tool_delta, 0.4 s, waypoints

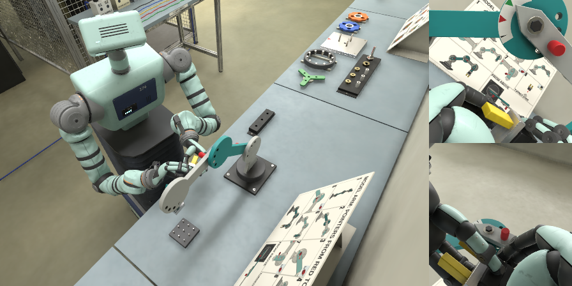R -121 686 489, 98 18 -10, 16 -98 -14, 31, tips 13 17 105, 18 60 105, 3 60 105. L -113 686 499, -32 8 -94, -94 -14 31, 22, tips 14 -21 104, 18 -56 105, 3 -55 105. Base. Camera 831, -5 75 66, 100 6 0

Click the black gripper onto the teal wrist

R500500500500500500485t501521495i500486496m500491498 L500500500500500500506t500503500i500497500m500496500 B500500500
